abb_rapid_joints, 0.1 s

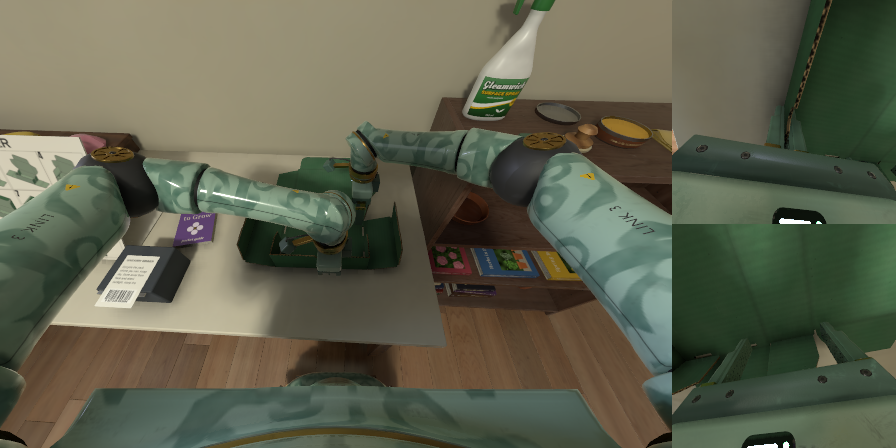R joints 91 8 -106 59 -113 84 -61, 580 -64 814, 1 0 -100, 100 -4 1, 96. L joints 88 14 -106 104 97 -89 29, 399 12 808, 5 0 -100, 100 -3 5, 3. Torso joints 289. Base. Head 0 54. Camera 157 0 1314, 58 0 -81, 0 -100 0
T_ROB_R: MoveAbsJ [91.0,8.2,-106.1,58.6,-112.8,84.2,-60.8], vmax, fine, tool0;
T_ROB_R: g_MoveTo 96.4;
T_ROB_L: MoveAbsJ [87.8,14.0,-106.1,104.0,97.4,-89.1,28.8], vmax, fine, tool0;
T_ROB_L: g_MoveTo 2.7;
Set_torso [289.0];
Set_base [0.0,0.0,0.0];
Set_head [0.1,54.3];

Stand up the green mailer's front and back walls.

T_ROB_R: MoveAbsJ [91.8,12.6,-106.4,63.8,-113.2,83.9,-59.9], vmax, fine, tool0;
T_ROB_L: MoveAbsJ [86.4,13.9,-106.4,102.6,97.0,-88.3,27.3], vmax, fine, tool0;
T_ROB_L: g_MoveTo 0.0;
Set_base [0.1,0.1,0.0];
Set_head [0.3,54.3];
